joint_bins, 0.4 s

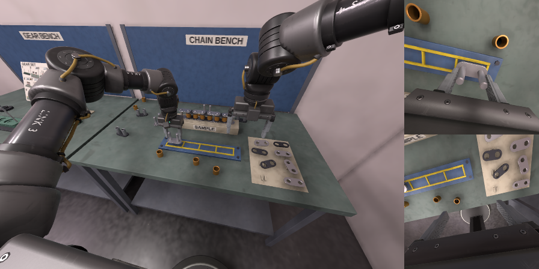R joints 141 -2 -138 94 -36 48 -173, 525 -59 226, 0 0 -100, 0 -100 0, 110. L joints 110 23 -125 79 -67 23 145, 612 266 71, 0 0 -100, 0 100 0, 60. Torso joints 679. Base. Camera 134 18 533, 74 15 -66, 20 -98 0

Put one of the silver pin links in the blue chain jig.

128 128 128 127 128 128 128 255 126 127 127 125 129 128 126 115 128 128 128 128
